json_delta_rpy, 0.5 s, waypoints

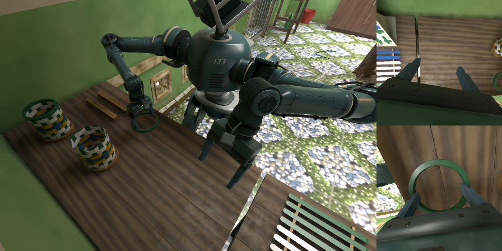R 322 -213 68, 0 10 -100, 100 -2 -1, 98. L 487 268 322, 38 -10 -92, -25 -97 0, 90. Base. Camera 718 337 732, -56 -39 -74, -59 81 2

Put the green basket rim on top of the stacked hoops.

{"right": {"position": {"x": 78.2, "y": -10.7, "z": 95.8}, "rotation": {"roll": 0.0, "pitch": -0.2, "yaw": -17.1}, "grip": 0.94}, "left": {"position": {"x": 0.0, "y": 0.2, "z": 0.6}}, "base": {"forward": -0.4, "left": 0.0, "turn_left": 0.0}}
